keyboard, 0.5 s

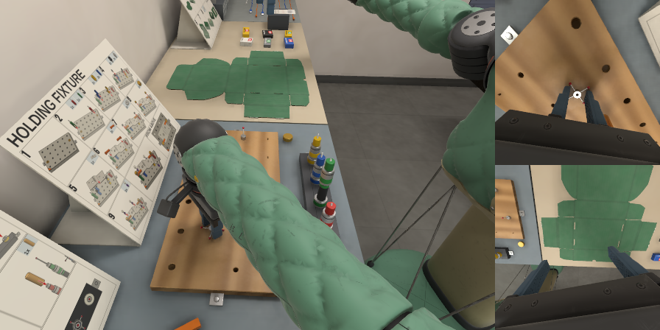R 54 243 984, 0 100 0, -22 0 98, 110. L -70 503 368, 0 100 0, -59 0 81, 28. Base. Camera 516, 0 67 74, 100 -1 0

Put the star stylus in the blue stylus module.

L> d1 r11 w1 x28
